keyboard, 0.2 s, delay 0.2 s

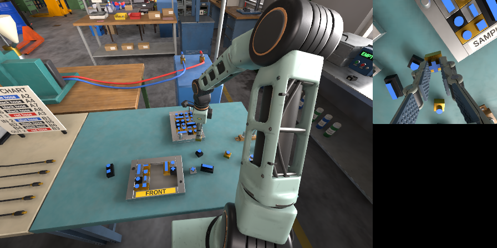R 66 589 498, 1 100 0, 21 0 98, 19. Base. Camera 701, 0 72 69, 100 0 0

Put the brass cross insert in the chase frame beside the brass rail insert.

> a29 r2 s43 q3 x10
